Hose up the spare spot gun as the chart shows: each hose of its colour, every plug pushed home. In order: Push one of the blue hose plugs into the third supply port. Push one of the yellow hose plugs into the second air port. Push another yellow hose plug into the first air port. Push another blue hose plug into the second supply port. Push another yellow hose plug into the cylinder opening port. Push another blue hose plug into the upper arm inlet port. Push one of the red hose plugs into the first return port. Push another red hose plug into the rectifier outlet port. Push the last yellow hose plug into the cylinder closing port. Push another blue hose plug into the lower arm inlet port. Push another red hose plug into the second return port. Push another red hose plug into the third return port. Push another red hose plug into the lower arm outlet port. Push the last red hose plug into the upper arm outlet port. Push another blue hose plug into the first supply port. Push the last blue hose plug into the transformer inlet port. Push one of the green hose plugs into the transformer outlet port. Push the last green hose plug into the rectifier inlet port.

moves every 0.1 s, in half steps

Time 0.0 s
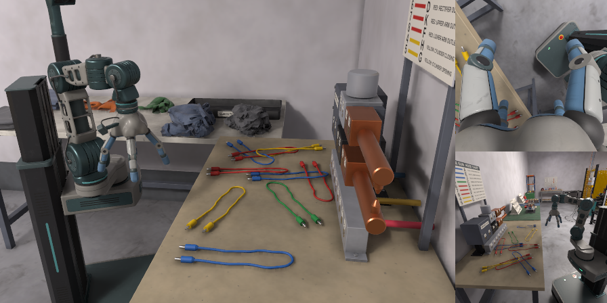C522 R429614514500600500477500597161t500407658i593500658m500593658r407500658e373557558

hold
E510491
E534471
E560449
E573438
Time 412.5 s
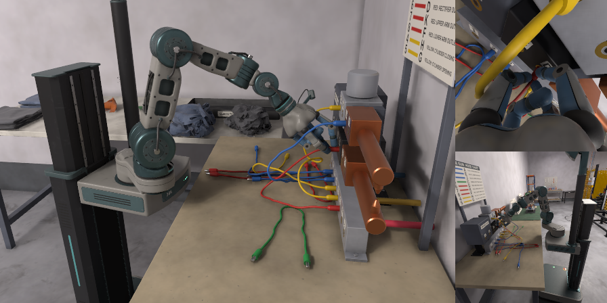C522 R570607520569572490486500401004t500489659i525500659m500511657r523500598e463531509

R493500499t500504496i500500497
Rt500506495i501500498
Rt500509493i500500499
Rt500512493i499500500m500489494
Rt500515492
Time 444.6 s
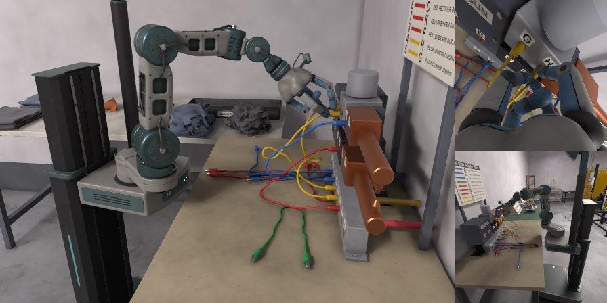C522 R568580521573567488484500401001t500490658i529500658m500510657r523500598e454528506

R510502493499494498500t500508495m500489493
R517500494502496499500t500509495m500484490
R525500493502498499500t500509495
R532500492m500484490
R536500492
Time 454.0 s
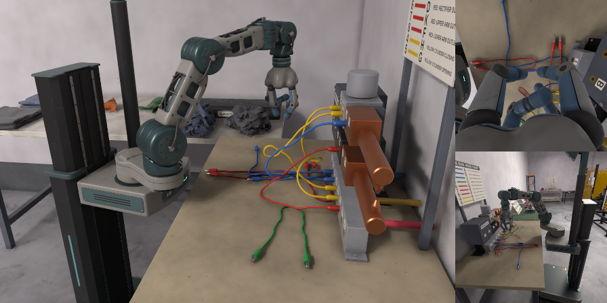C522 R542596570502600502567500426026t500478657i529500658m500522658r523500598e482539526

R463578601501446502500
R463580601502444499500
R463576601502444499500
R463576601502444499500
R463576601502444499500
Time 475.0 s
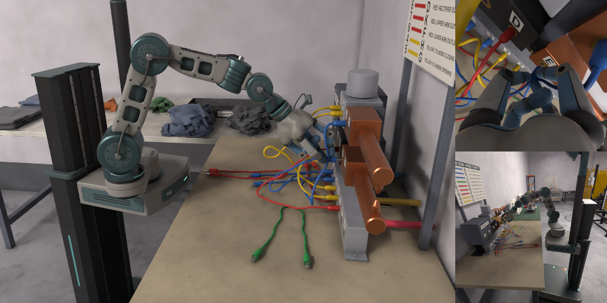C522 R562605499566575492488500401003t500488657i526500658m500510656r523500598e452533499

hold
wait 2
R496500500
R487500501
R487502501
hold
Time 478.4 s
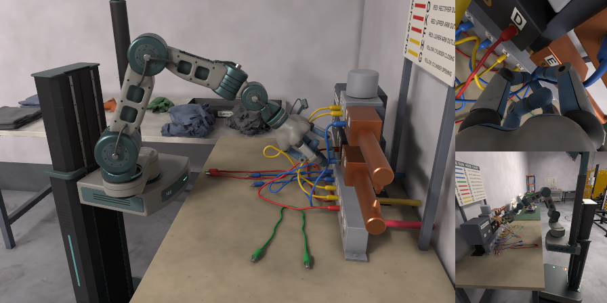C522 R563608499571570493490500400004t500488657i527500658m500510656r523500598e451533499

Rt500511500i498500499
Rt500513497i499500499
Rt500515493
R509498496t500516490
R505498496
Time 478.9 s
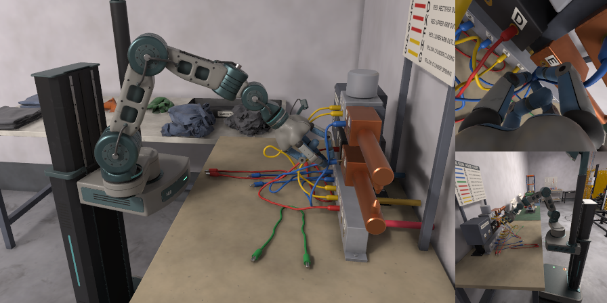C522 R563608499571570493490500400003t500490661i526500657m500511657r523500598e451533499

R496500497
R488500499
R483502501
R483502501t500502495
R488502499t500498496
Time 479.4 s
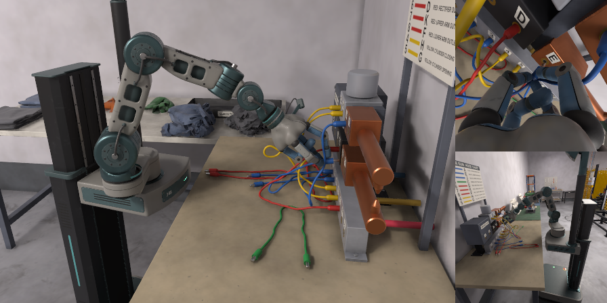C522 R560607499572569493490500400003t500489659i526500657m500511657r523500598e448532499

Rt500497496
R497502499t500505494
Rt500512495i500500501
Rt500517496
hold
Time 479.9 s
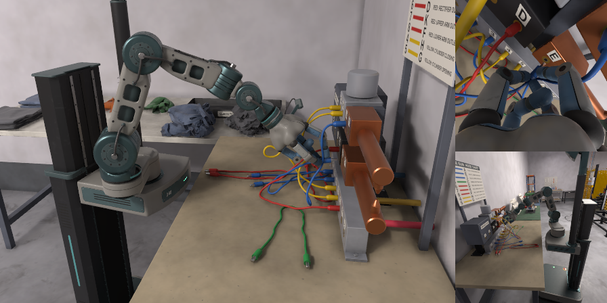C522 R559608499572569493490500400003t500486658i527500658m500508656r523500598e447532499

hold
hold
hold
R504496498503496505500
R508490498502492510500
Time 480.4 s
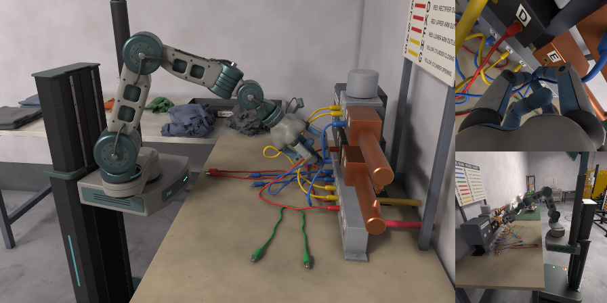C522 R559607499570572495492500400003t500489659i527500658m500510657r523500598e447532499

R511486499501490513500
R509484500501490513500
R507488501
hold
R503496501500498500500
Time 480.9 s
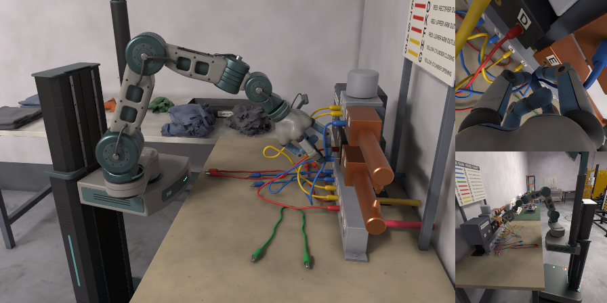C522 R560605499565576498497501400003t500489659i526500658m500510657r523500598e450533498

hold
hold
R505500502
R511502504
R512504501
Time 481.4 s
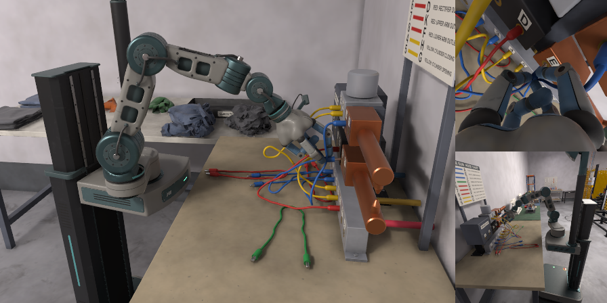C522 R561606499565576499497500400003t500489659i526500658m500510657r523500598e450533498

R510506498
R507506497
R507504497
R508502498
R510498498t500503497
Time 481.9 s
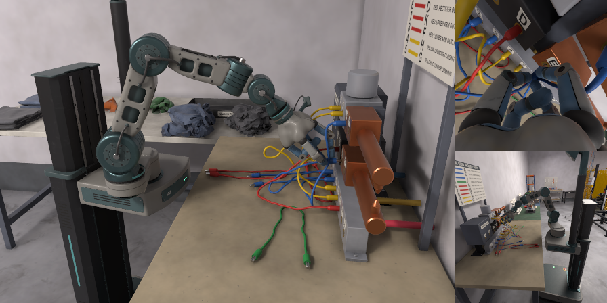C522 R562607499565576499498500400003t500489659i526500658m500510657r523500598e452533498

Rt500504496
Rt500506495
R509500500t500510494
Rt500513493
Rt500517493
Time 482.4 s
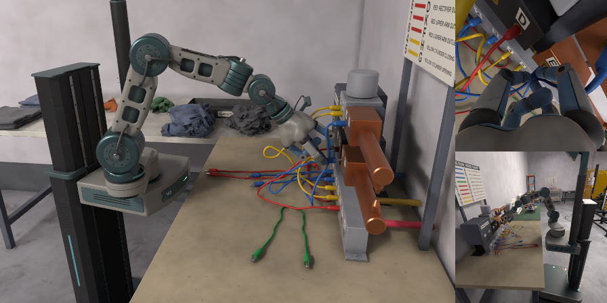C522 R562607499565576498497500400003t500487658i526500658m500508656r523500598e452533498

hold
R511498499
R515498500
R517498499
Rt500502498
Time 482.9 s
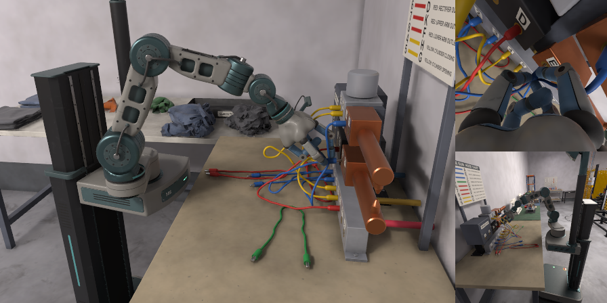C522 R562607499564576499497500400003t500489659i526500658m500510657r523500598e453533498

Rt500503497
Rt500505495
Rt500509494
Rt500512494
Rt500516493i501500499
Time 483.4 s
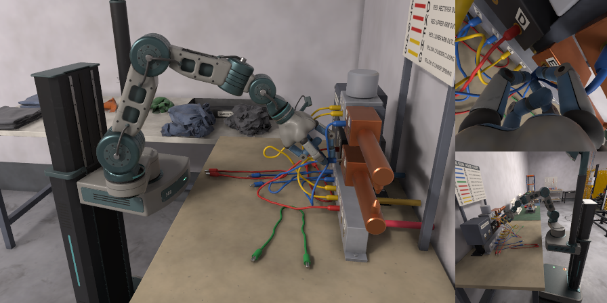C522 R563607498565576498497500400003t500487658i526500658m500508656r523500598e453533498

R509498500
R501498502
R495498503t500505499i500500501
R490500502t500507498
R492500502t500508497
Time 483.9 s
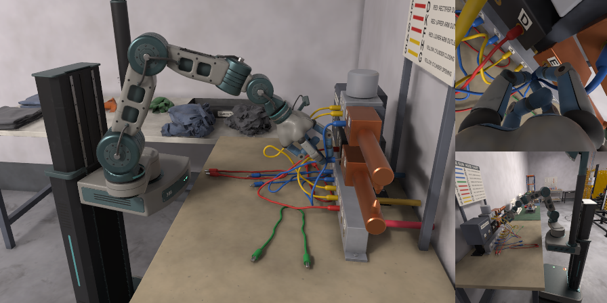C522 R561606499565576499498500400003t500488659i526500658m500510656r523500598e451533498

Rt500511495
Rt500513492
Rt500514490
hold
hold
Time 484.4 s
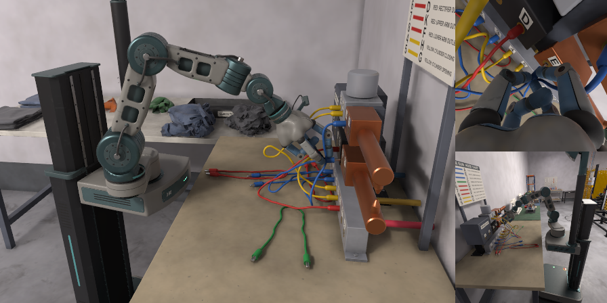C522 R561606499565576498498500400002t500488658i527500658m500509656r523500598e451533498

R500498500
R498494501
R498492501
R498492501
R500494500
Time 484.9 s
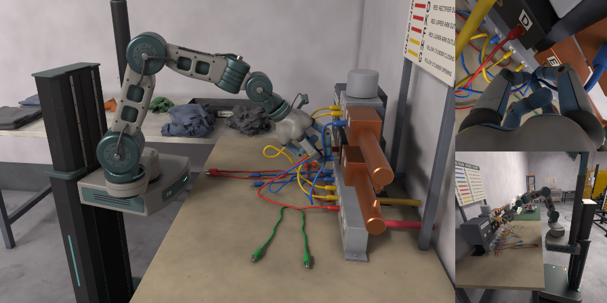C522 R561605499565576499498500400002t500488658i526500658m500509656r523500598e450532498

hold
hold
R504502498
R505506497
R509508496
R508508494
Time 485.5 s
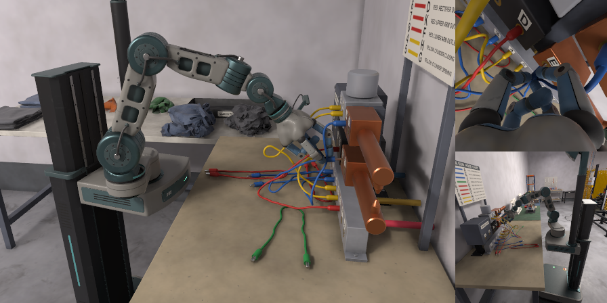C522 R562606499565576499498500400002t500488658i526500658m500509656r523500598e451533498

R506508495
R505506497
R506502499
R508500498
hold
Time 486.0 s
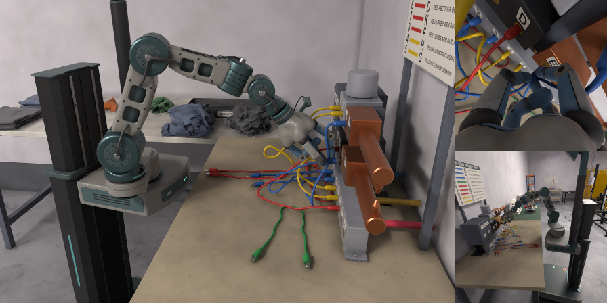C522 R562607499565576498498500400002t500488658i526500658m500509656r523500598e452533498

Rt500503500i500500499
Rt500505500i501500499
Rt500508499i501500498
Rt500511497i501500500
Rt500513494
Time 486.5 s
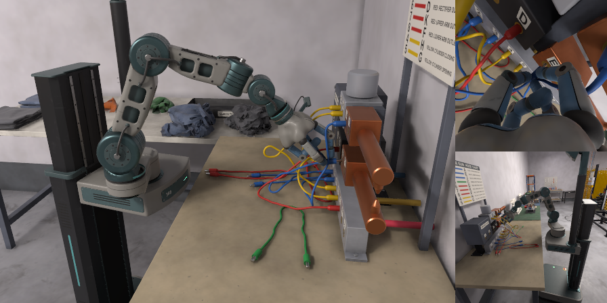C522 R562607499565576499498500400002t500488660i526500657m500509656r523500598e452533498

Rt500514491
R505498497
R497498499
R490500502
hold
